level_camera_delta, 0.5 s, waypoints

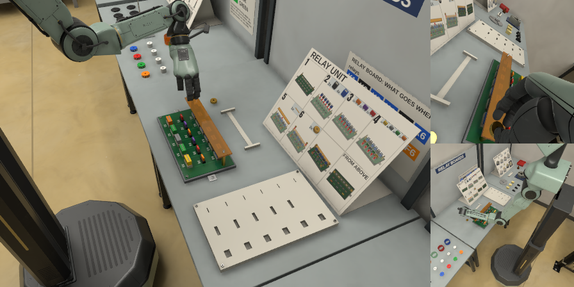R -86 690 947, 0 100 0, 18 0 -98, 9, tips 17 47 145, 32 75 149, 8 76 149, -14 52 67. Base. Camera 784, 0 71 71, 100 1 0

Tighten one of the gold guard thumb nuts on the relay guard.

R499505501500500500539t503473504i499510501m500509500r500497511 B500500500
